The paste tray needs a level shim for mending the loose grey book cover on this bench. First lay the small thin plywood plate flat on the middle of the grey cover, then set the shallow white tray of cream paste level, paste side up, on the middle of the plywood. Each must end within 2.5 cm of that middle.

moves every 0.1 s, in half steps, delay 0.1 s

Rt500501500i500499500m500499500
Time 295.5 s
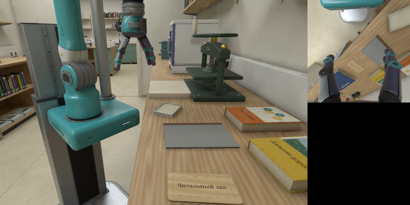C521 R487517377500600500573500569106t500437622i510562623m490562623e431458411

R507504490500510500500t500509500i500491500m500491500
R518512477500526500500t500512500i500488500m500488500
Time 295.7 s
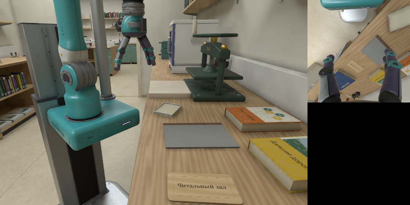C521 R488518377500600500575500567106t500439623i510560624m490560624e432458410

R530520460500544500500t500511500i500489500m500489500
R539526445500560500500t500508499i500490499m500490499
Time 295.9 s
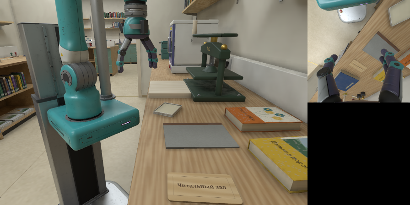C521 R491520373500600500584500554089t500448623i510551624m490551624e436458408

R543528439500568500500t500507499i500496499m500496499
R547530438499572498500t500506500i500496500m500496500
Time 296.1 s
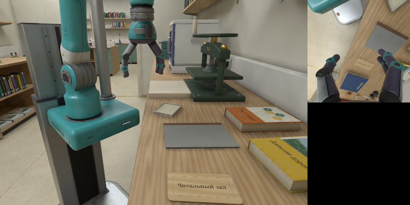C521 R496523366499600501595500531080t500452622i510546623m490546623e442459403

R547530438497572499500t500500501
R545530438497570499500t500505501i500490500m500490500
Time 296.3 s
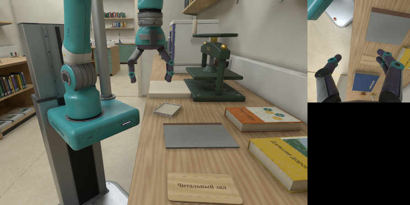C521 R501526359499600500600501505077t500454623i510546623m490546623e449461398

R547530438499570498500t500500499i500497500m500497500
R547530438499570498500t500502500
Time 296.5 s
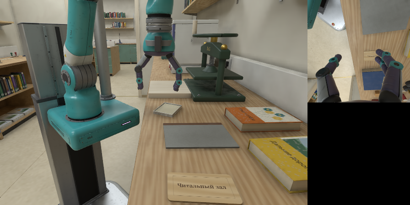C521 R506529353500600501598501478070t500456623i510541623m490541623e455464392

R547532438497570499500t500513499i500492500m500492500
R545532438497572499500t500501500i500502500m500502500
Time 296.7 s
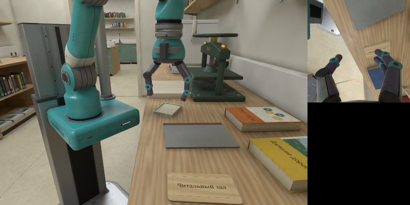C521 R511533346499600500589501454069t500457623i510541623m490541623e461468387

R545534438499572498500
R543538439499570498500
